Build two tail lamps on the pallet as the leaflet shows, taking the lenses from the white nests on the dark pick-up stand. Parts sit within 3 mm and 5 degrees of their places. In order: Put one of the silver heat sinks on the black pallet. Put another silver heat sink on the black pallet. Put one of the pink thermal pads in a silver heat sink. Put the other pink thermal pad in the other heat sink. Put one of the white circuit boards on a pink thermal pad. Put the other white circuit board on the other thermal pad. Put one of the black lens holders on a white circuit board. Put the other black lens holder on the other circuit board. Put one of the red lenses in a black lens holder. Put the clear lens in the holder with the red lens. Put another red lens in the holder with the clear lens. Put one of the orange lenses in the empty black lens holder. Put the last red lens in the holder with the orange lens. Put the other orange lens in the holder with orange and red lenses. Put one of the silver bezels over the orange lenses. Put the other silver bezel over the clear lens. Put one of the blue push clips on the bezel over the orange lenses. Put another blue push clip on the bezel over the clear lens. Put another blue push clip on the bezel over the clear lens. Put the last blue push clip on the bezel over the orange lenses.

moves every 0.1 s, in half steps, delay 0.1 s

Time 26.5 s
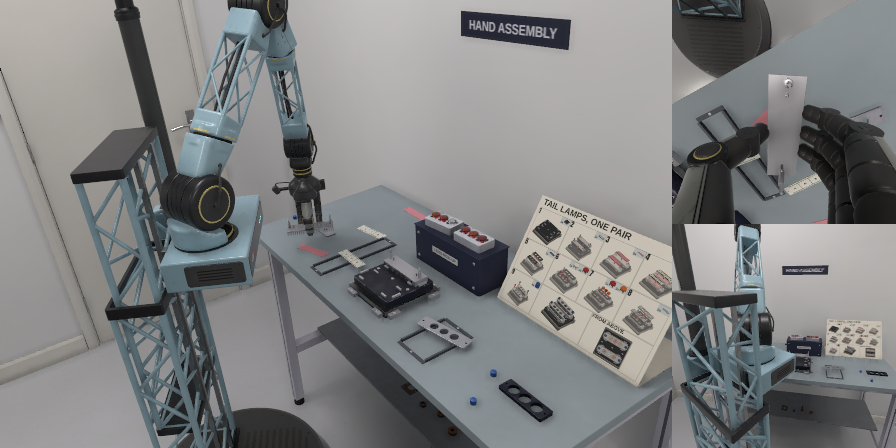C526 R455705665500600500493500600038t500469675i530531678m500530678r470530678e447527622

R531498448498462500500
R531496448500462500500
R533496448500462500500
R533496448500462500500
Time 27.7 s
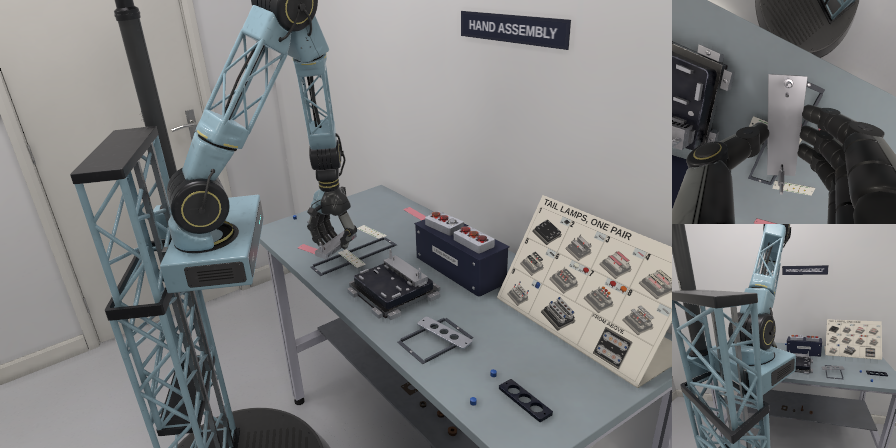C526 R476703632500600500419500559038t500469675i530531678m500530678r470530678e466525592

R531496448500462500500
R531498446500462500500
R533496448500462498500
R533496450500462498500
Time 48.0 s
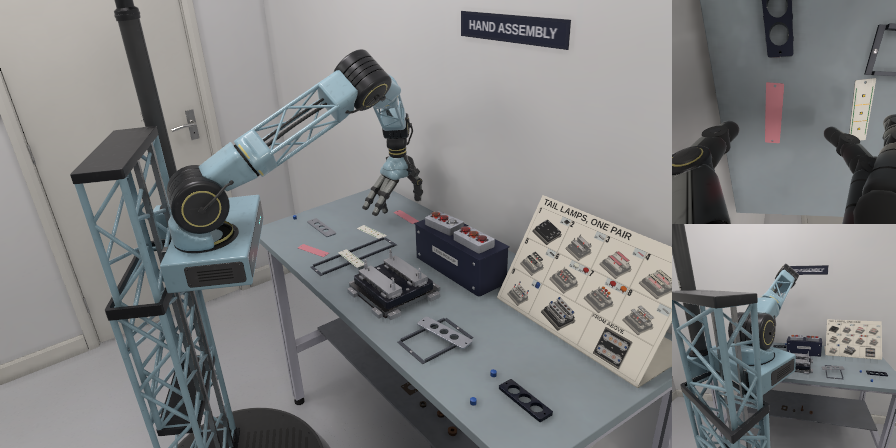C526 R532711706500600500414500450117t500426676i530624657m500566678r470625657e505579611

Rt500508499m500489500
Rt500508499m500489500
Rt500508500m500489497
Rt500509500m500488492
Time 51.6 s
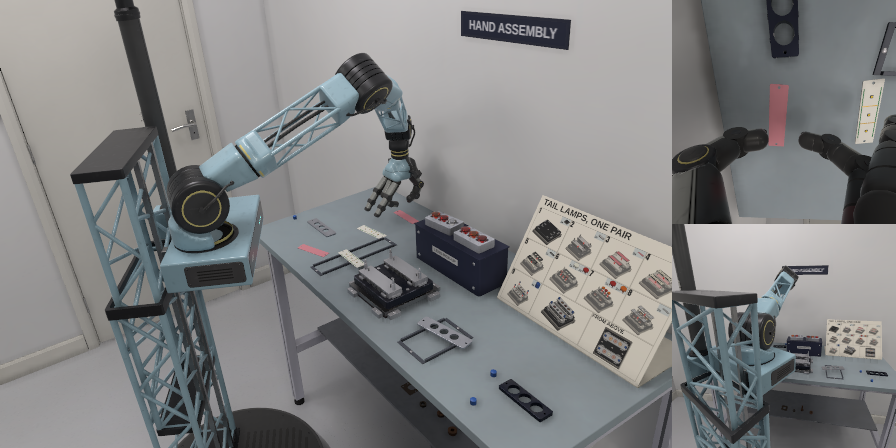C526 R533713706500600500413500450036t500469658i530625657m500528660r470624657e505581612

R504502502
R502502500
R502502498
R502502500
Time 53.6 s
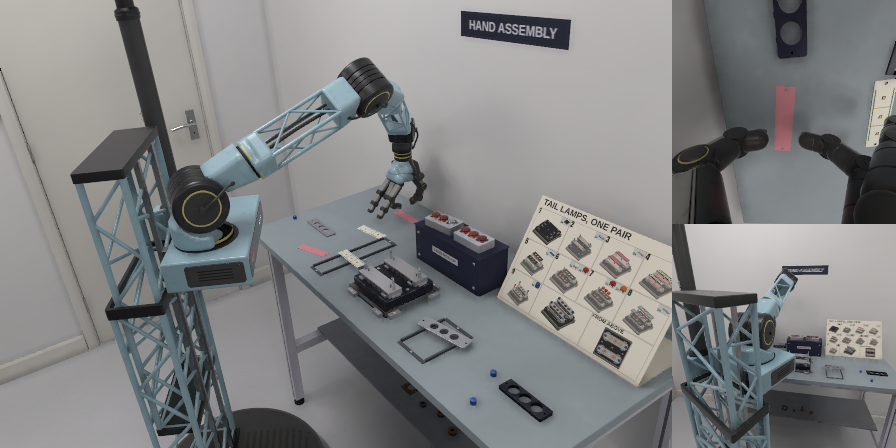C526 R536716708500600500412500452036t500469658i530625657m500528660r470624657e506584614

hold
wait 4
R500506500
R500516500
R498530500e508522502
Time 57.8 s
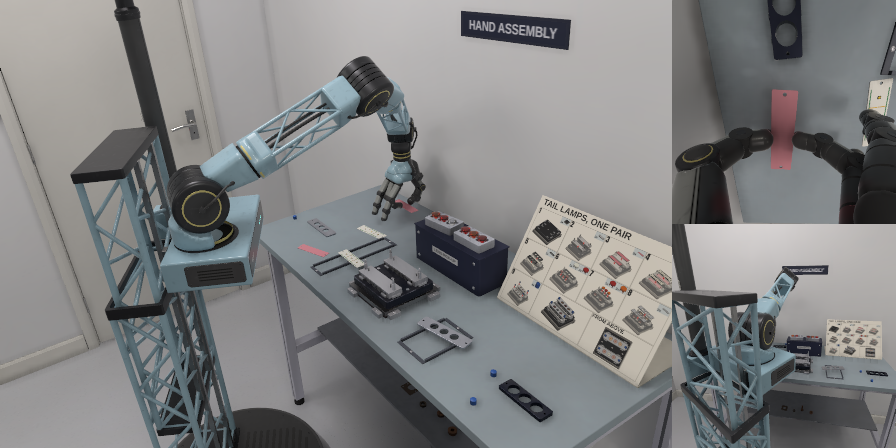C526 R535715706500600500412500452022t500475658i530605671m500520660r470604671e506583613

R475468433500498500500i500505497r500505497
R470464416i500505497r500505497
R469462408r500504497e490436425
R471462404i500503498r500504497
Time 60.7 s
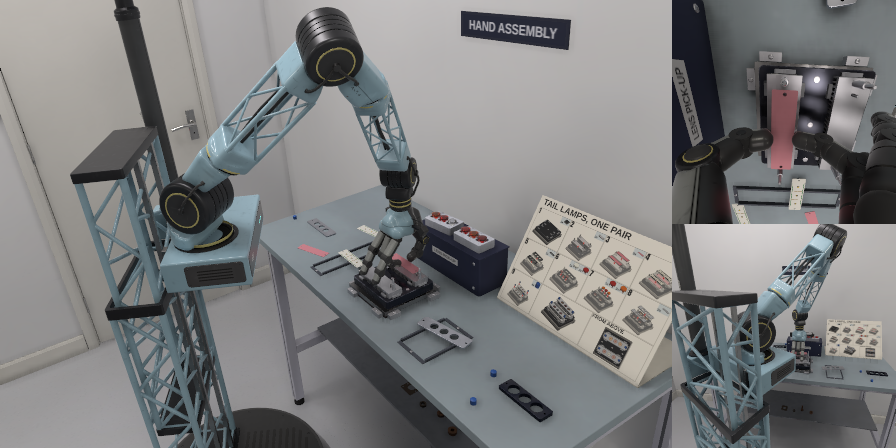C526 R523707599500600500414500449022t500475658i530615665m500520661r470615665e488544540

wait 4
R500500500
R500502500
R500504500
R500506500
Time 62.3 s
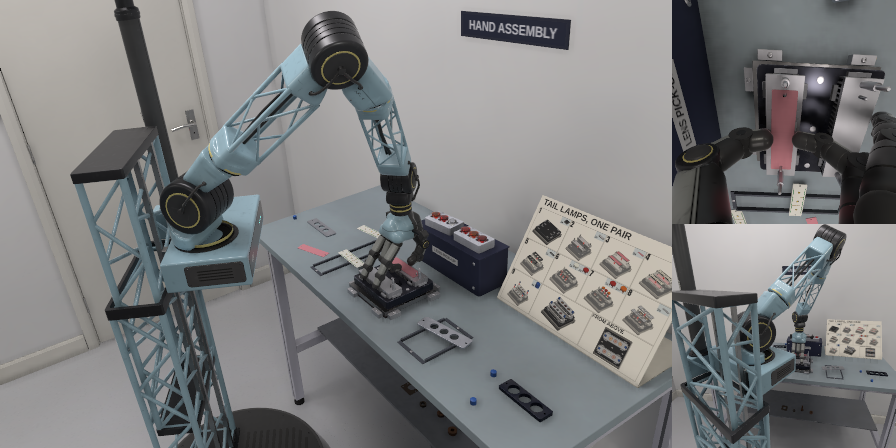C526 R523711599500600500414500449022t500475658i530615665m500520661r470615665e491546541

R500500500
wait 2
Rt500501500m500498499
R500502500t500501500m500499500
Rt500499500m500501500
hold
Rt500498500m500502500
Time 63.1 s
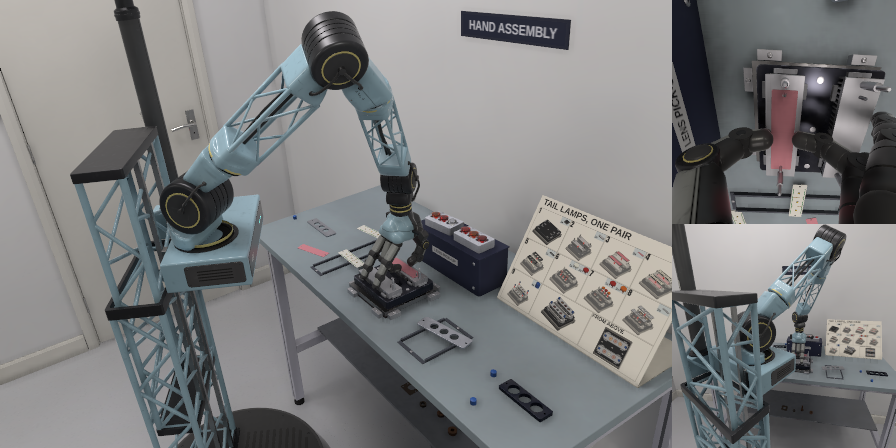C526 R523711599500600500414500449022t500475658i530615665m500520661r470615665e491546541

Rt500498500m500502500
Rt500495500i500501500m500506500r500501500
Ri500505496m500506500r500505496
Rt500498500i500507494r500507494
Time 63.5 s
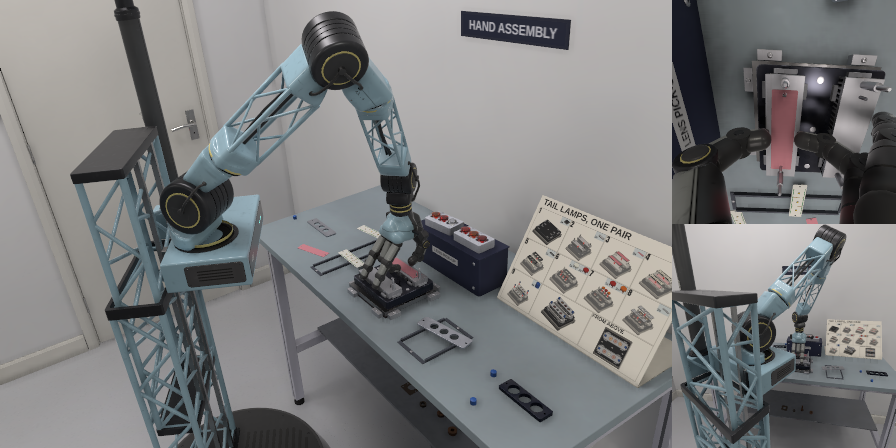C526 R523711599500600500414500449029t500471658i530617664m500524660r470616664e491546541

Rm500503500r500507494
Ri500505496m500503500
Rm500501500
Rr500501499
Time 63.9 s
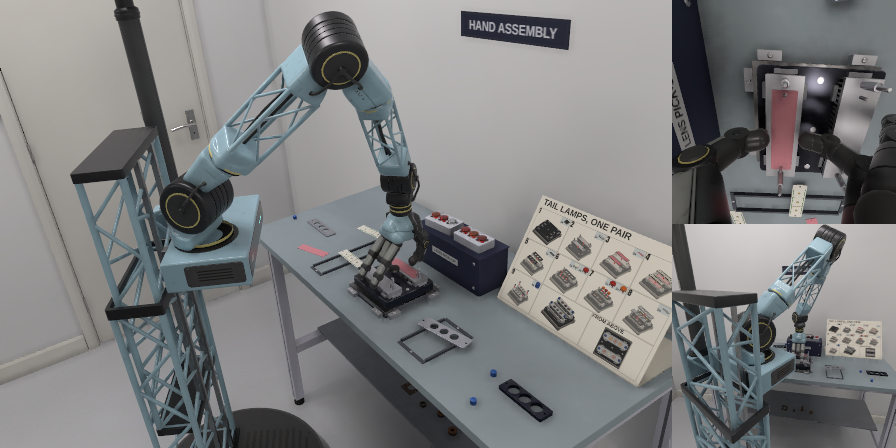C526 R523711599500600500414500449035t500470658i530624658m500528660r470623658e491546541

Rr500501499
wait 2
R500492500t500499500i500500499
R500480500
R498462502i500501498
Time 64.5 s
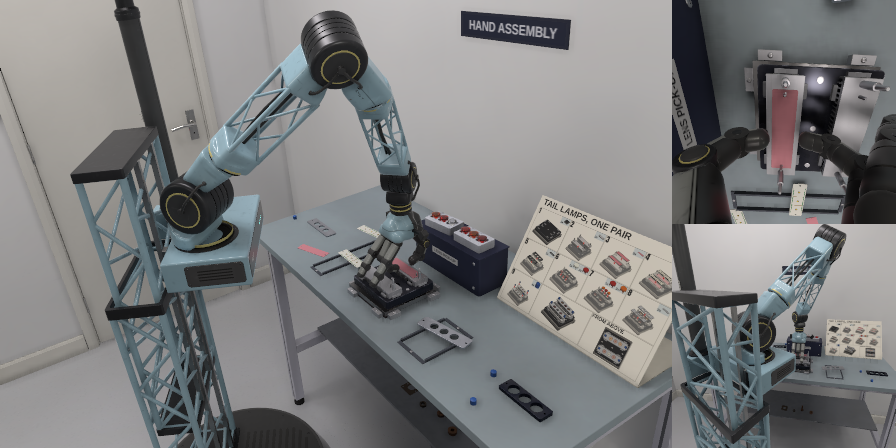C526 R523710599500600500414500449035t500470658i530623659m500528660r470624657e490546541

R494452506500498500500i500503497
R479450519500496500500i500503497
R464458532500494500500
R447478551500492500500i500503497
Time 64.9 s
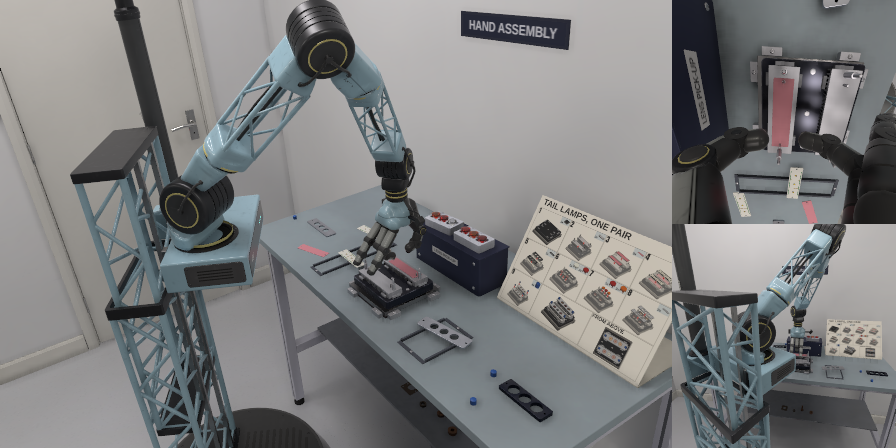C526 R520700602500600500415500448035t500469658i530619662m500528660r470624657e484540540

R432496567500492502500i500503497
R424508572500490502500i500506494
R420514576500488500500
R420518576500488500500
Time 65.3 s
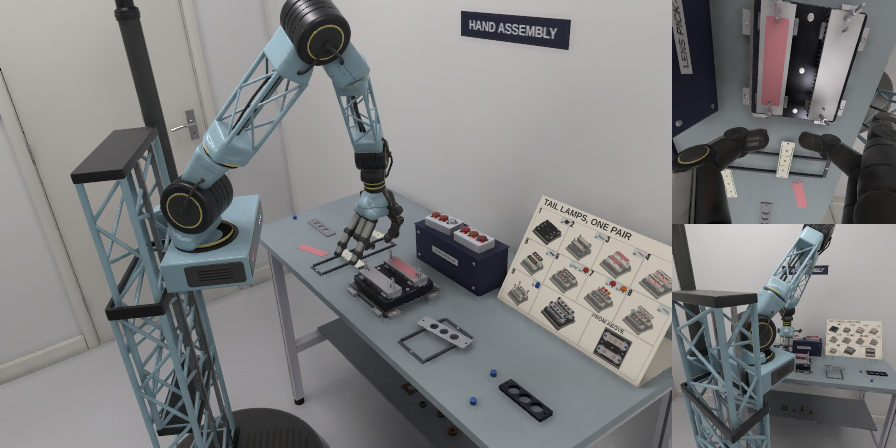C526 R507699613500600500418500443035t500469658i530618663m500528660r470624657e482535550

R422518578500490500500
R420520576502490502500
R420520576502488502500
R420520576500488500500
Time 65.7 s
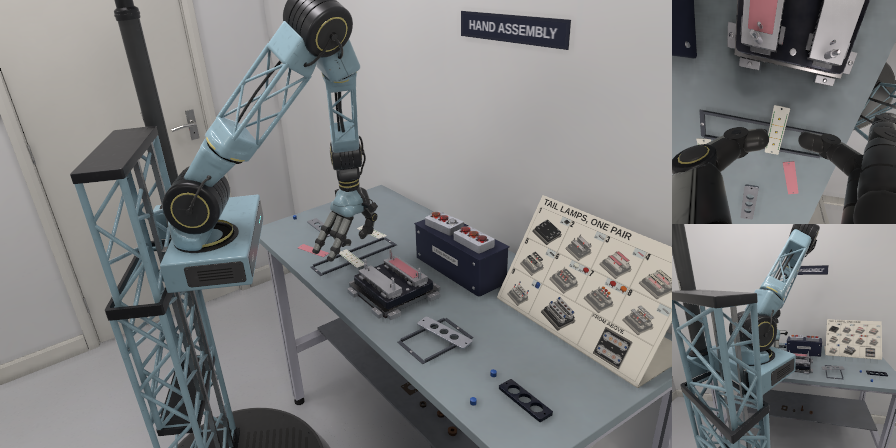C526 R488704631500600500424500436035t500469658i530619662m500528660r470624657e483535568

R420520576500490500500e503516586
R420520576500490502500
R422520574502488502500
R424522574502488500500
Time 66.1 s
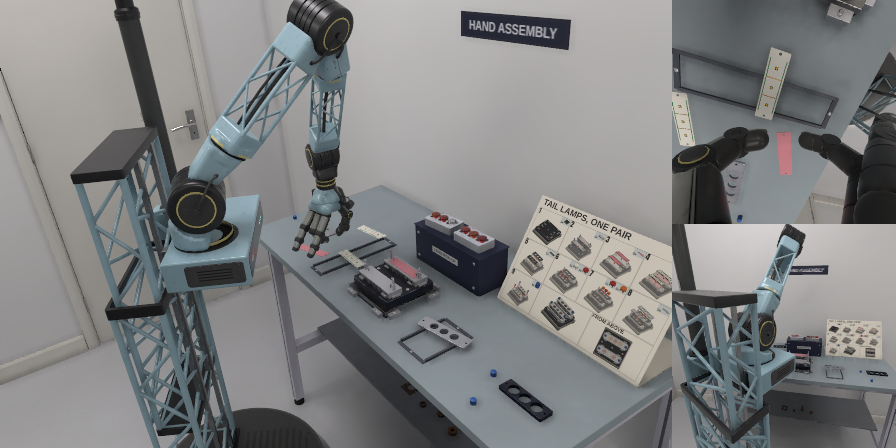C526 R470708647500600500429500430035t500469658i530619662m500528660r470624657e484538587

R426524570500490500500
R441526557500492500500i500503497
R458526540502494500500
R475520521i500503497
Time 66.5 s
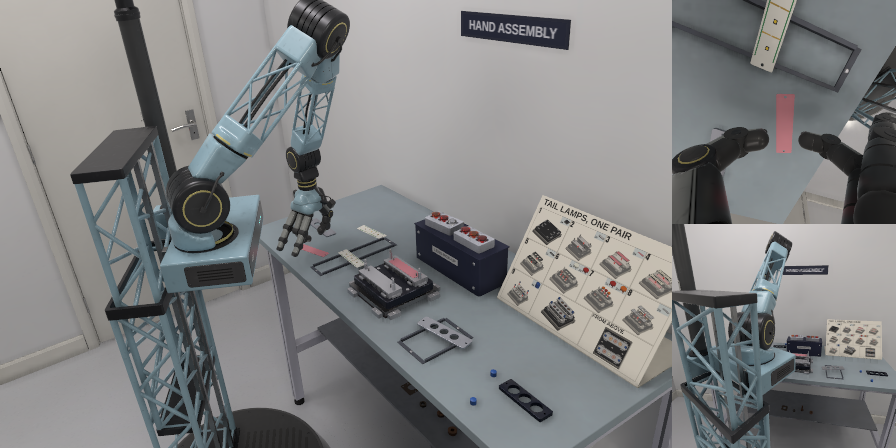C526 R456714661500600500434500425035t500469658i530618663m500528660r470624657e482543606

R490514507i500503497
R498506502
Ri500505496
hold
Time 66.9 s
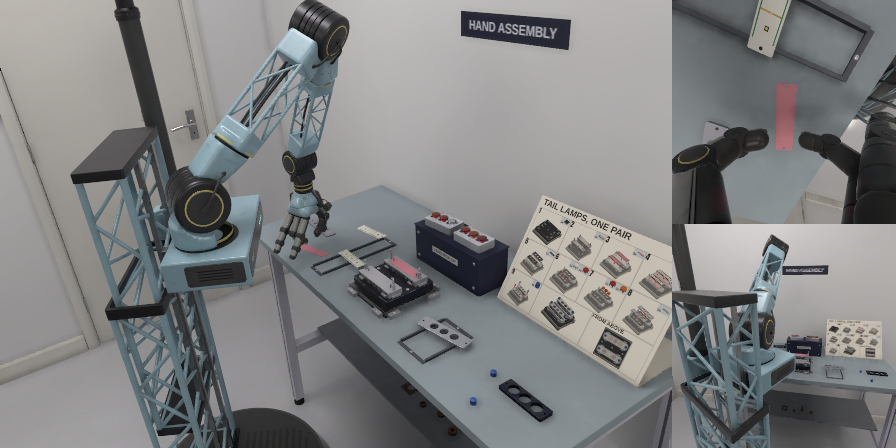C526 R454716663500600500435500424035t500469658i530615665m500528660r470624657e481546612

hold
Ri500505496
Ri500505496
hold
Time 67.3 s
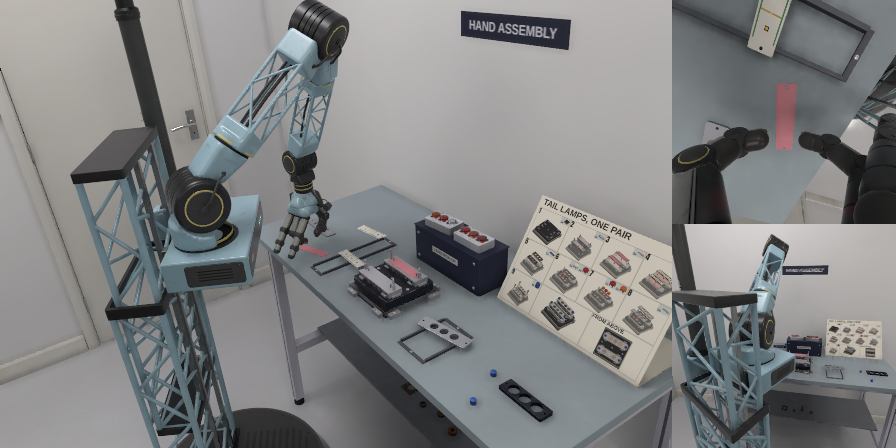C526 R454716663500600500435500424035t500469658i530621660m500528660r470624657e481546612

hold
R500506500
R500516498500498500500i500502498
R500528496
R500538494
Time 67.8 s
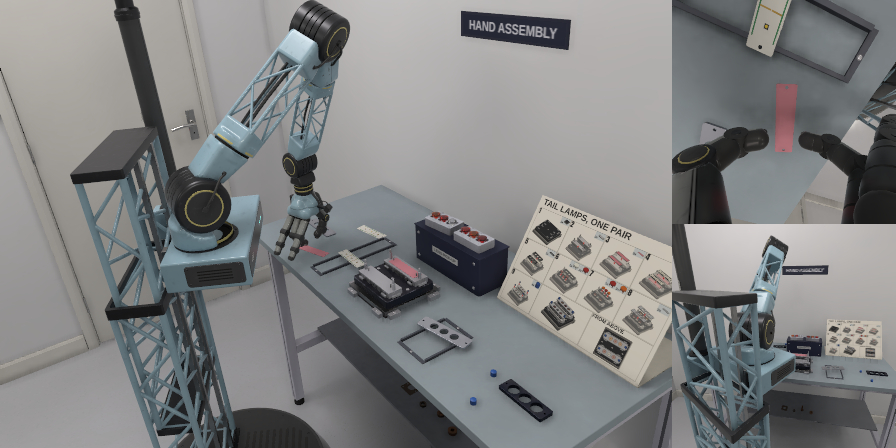C526 R454718663500600500435500424035t500469658i530623659m500528660r470624657e482547613

R500538496
R500530498
R500518498i500503497
R500510498
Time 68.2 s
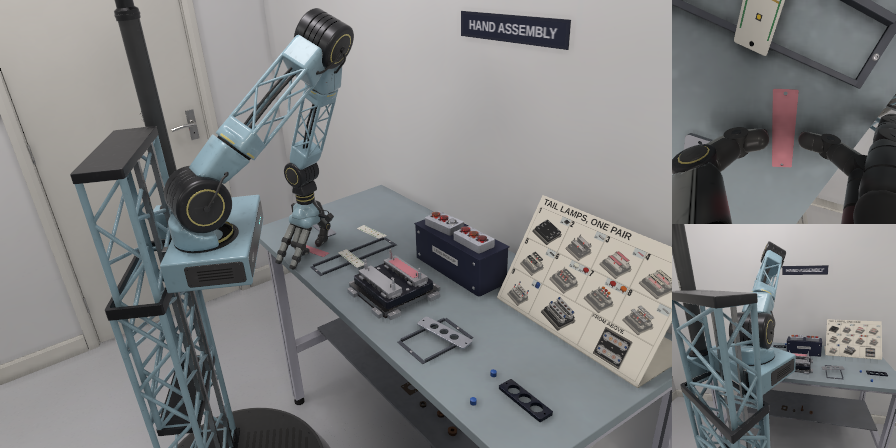C526 R454726662500600500435500424035t500469658i530623659m500528660r470624657e484552618

hold
Rm500501501
hold
R500502500
Rt500502500i500502498m500499501
Rt500505500m500496501
hold
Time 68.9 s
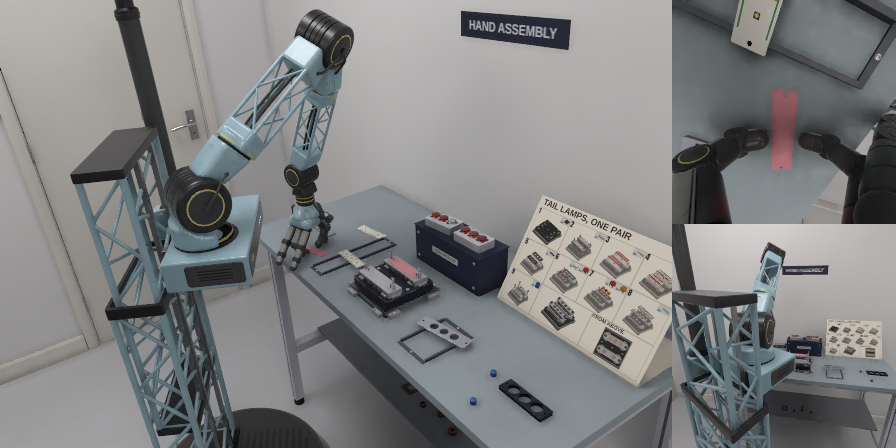C526 R454726662500600500435500424034t500470658i530622659m500527660r470624657e484553619

Rt500504500m500496501
Rt500503500m500495501
Rt500503500
Rt500503500m500495500
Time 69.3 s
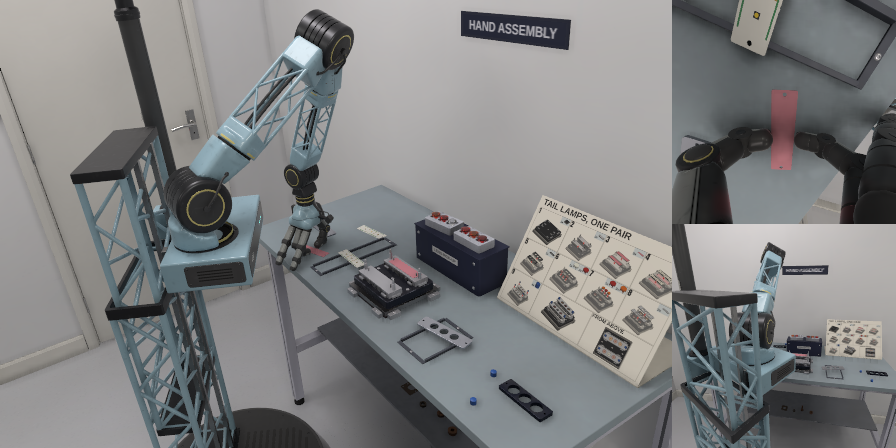C526 R454726662500600500435500424024t500474658i530622660m500522660r470624657e484553619

Rt500504500m500495500
Rt500500499i500502498m500498499r500499501
Rt500501498i500498501m500496498r500493506
Ri500496504
R502500500t500503499i500494505m500495499r500492506
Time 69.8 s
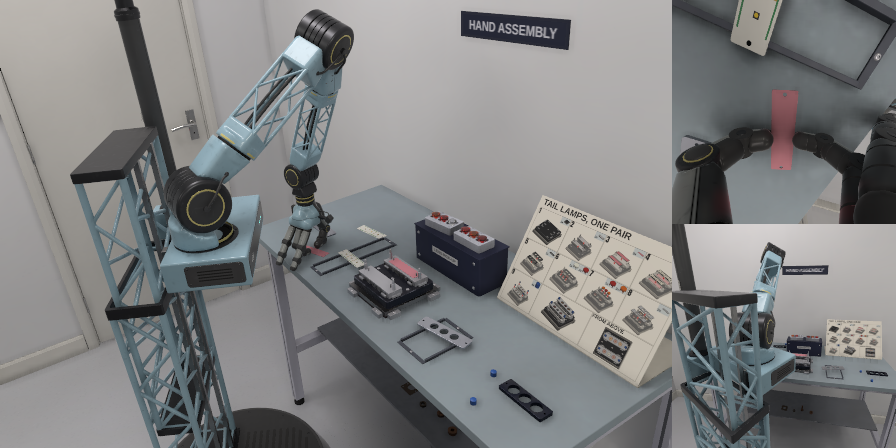C526 R454726662500600500435500424022t500475658i530620661m500520660r470621660e484553619

R502496502i500494505r500492506
R500484502i500493506r500492506
R500472500m500495498r500492505
R500460498500498500500i500496503r500493504
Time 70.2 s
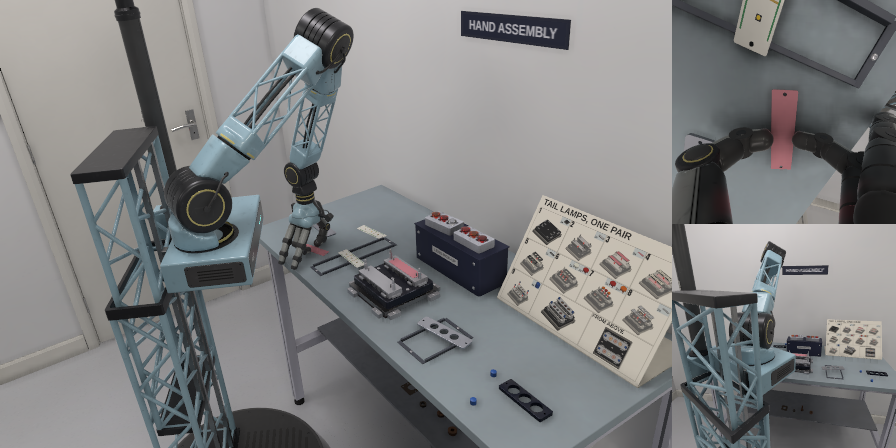C526 R454724662500600500435500424022t500475658i530615665m500520661r470612667e484552618

R500456498
R500464500i500498501r500495503
R500478500
R500490500i500498501
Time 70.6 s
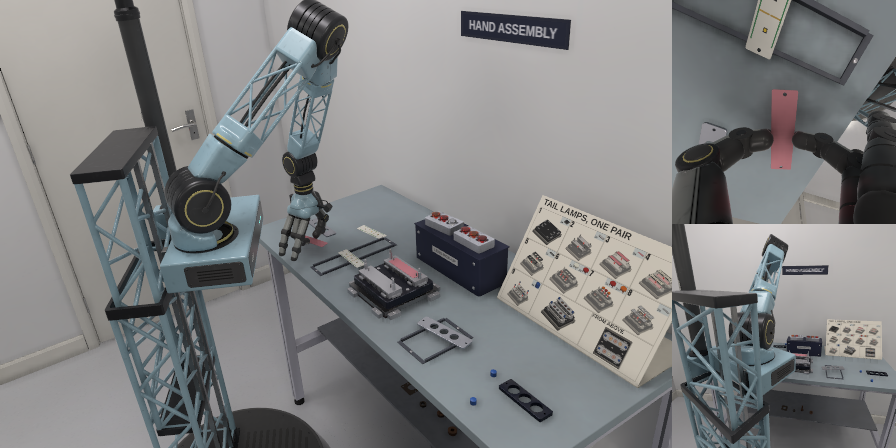C526 R454717662500600500436500423022t500475658i530612667m500520661r470605671e481546612

Ri500496503m500495497
Ri500495503
R500500500
Ri500499500
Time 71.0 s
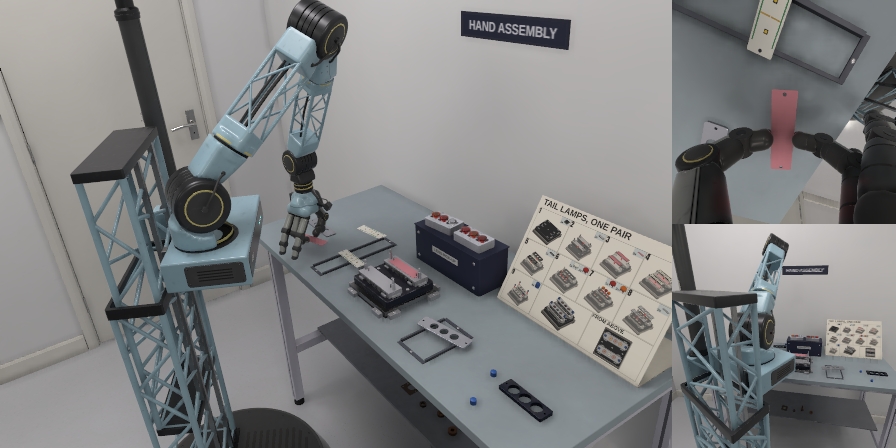C526 R454715662500600500436500423022t500475658i530607670m500520660r470603673e481545611

R504496492500502500500t500502499i500499500m500496498r500502499
R511490481i500500499r500504498
R524480463500504500500i500502499m500497499r500505497e504482456
R535474448500508500500i500504498r500506496e503474436
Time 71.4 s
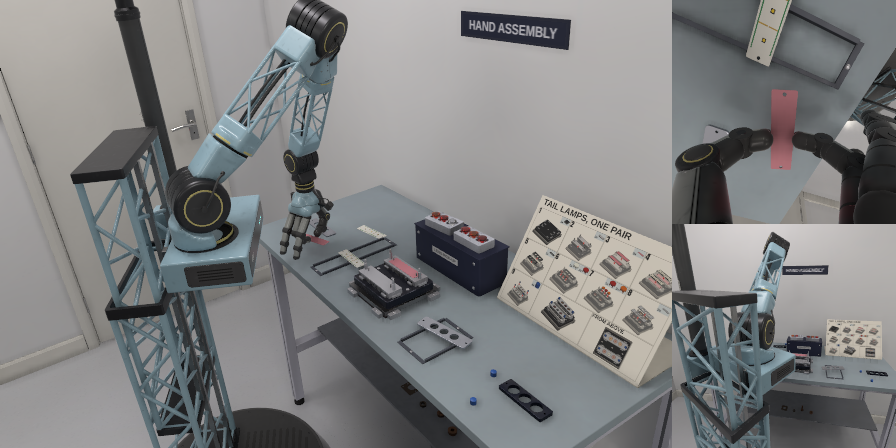C526 R455714659500600500435500424022t500475658i530606670m500520660r470605671e481544609

R546470432500510500500i500505497r500505496
R550470419500510500500i500504497r500505497
R557470413500510500500r500504498
R557472413500512500500i500503498r500503498
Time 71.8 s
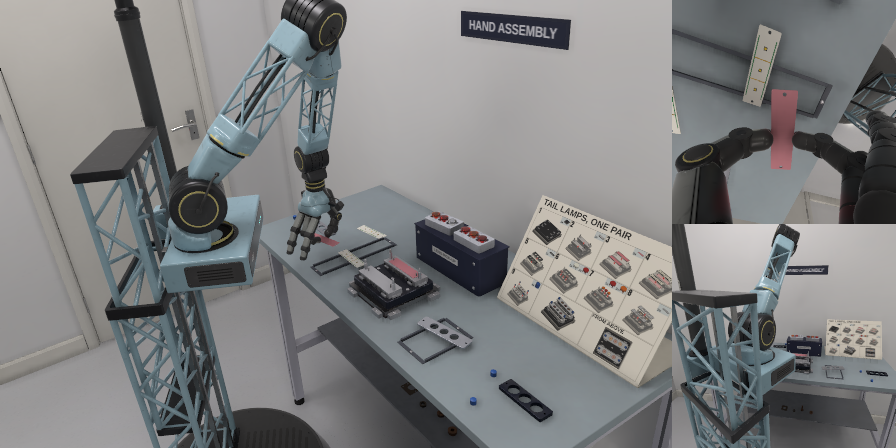C526 R466707644500600500430500429022t500475658i530611667m500520660r470612667e480537593

R556472417500512500500
R552472417498510500500i500502499r500501499e478472417
R552474417498510500500r500502499e476474425
R552476421498510500500i500501499e476480425
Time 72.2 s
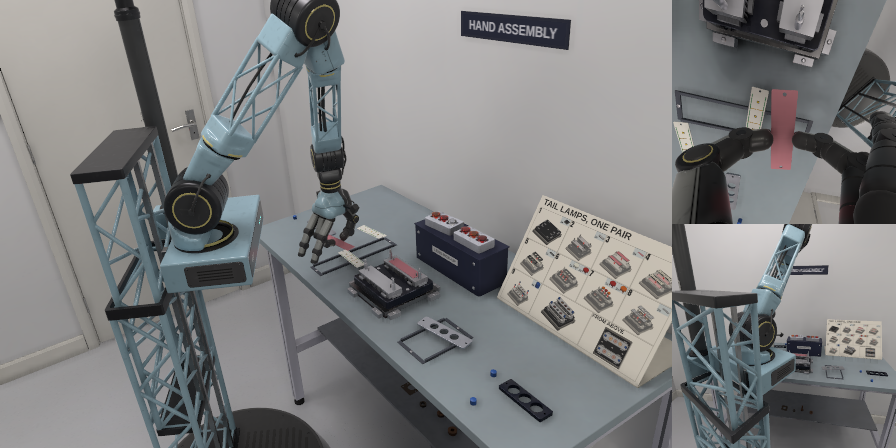C526 R478701626500600500424500435022t500475658i530614665m500520660r470614666e477530574

R552478421500510500500e478486421
R552480417500510500500
R557480415498512500500
R559482413498512500500
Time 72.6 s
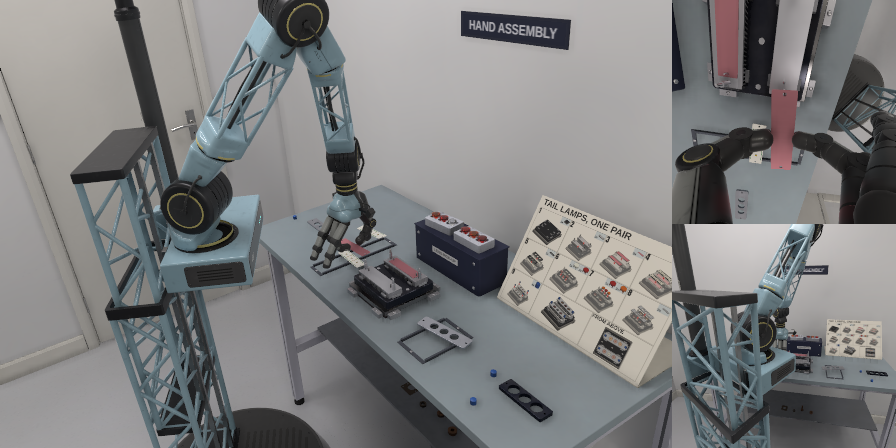C526 R488697611500600501420500440022t500475658i530615665m500520660r470615665e472527556

R554488417500510500500
R548498422500510500500
R539514440498508500500
R526532459498506498500
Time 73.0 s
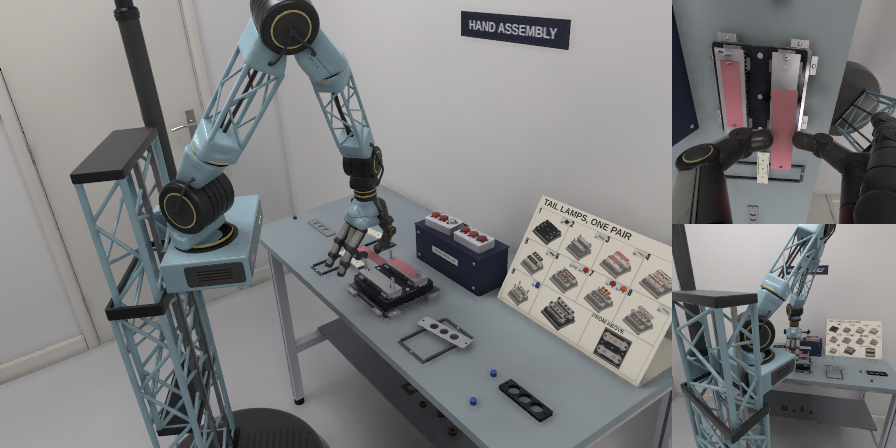C526 R501695592499600501415500447022t500475658i530615665m500520660r470615665e469527541

R515544477
R506548492
R502540500
R500526502
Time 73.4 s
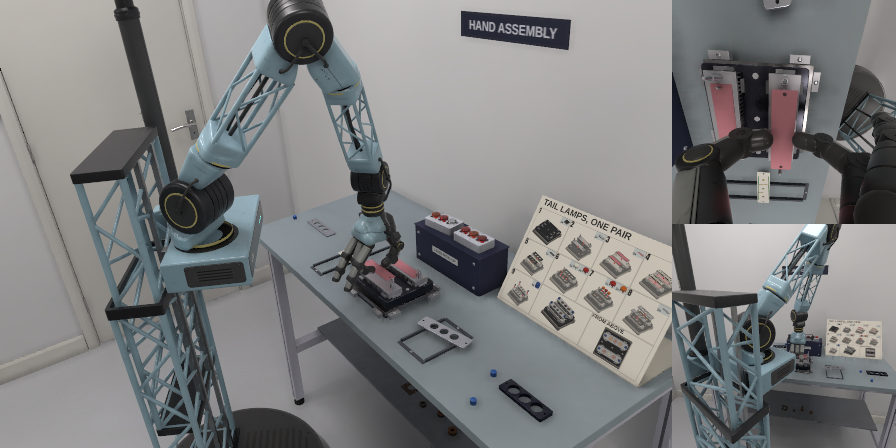C526 R504705588500600500414500449022t500475658i530615665m500520660r470615665e475532540

R498512500
hold
hold
hold
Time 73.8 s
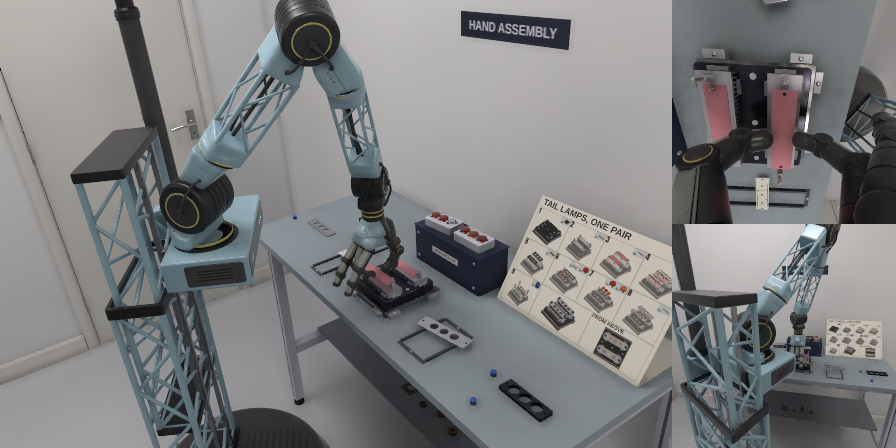C526 R504707588500600500414500449022t500475658i530615665m500520660r470615665e478534542

R500500500
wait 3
R500500500
R502502500
R502504500
R500506500
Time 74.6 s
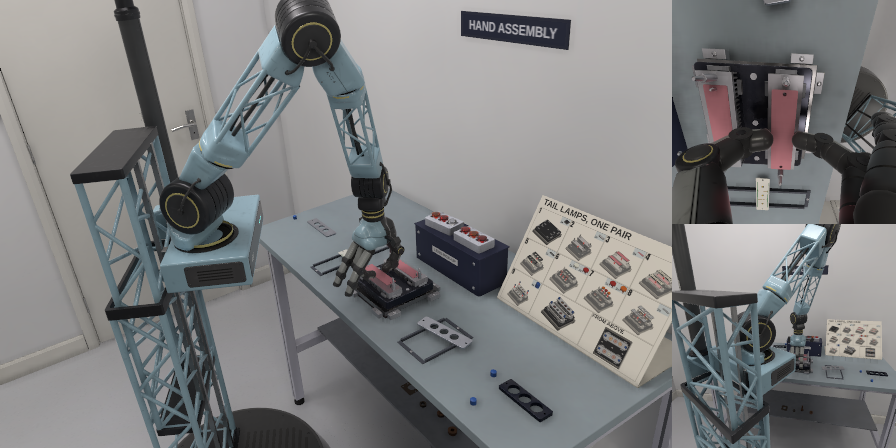C526 R504707588500600500414500449022t500475658i530615665m500520660r470615665e479534543

R498508500
R498508500
R500508500
R500510500
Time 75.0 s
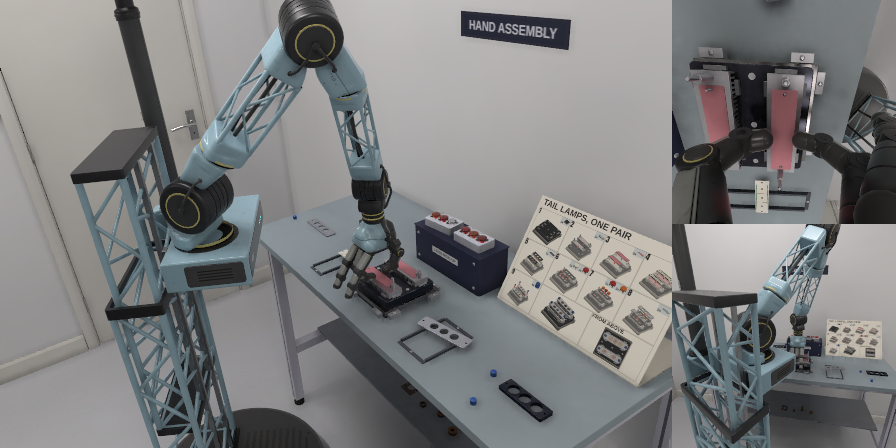C526 R504709588500600500414500449022t500475658i530615665m500520660r470615665e480535543

R500508500
R500506500
hold
hold
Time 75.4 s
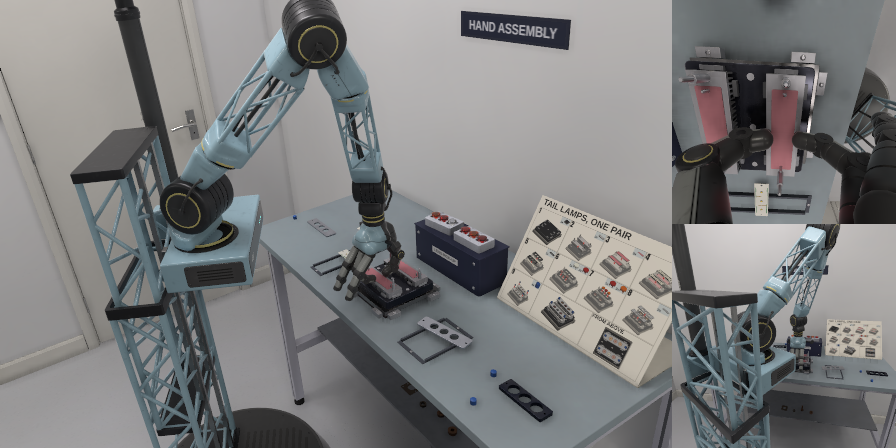C526 R504711588500600500414500449022t500475658i530615665m500520660r470615665e481536544

hold
Rt500501500m500499499
Rt500501500m500499500
R500502500t500499500m500501500
hold
Rt500498500m500502500
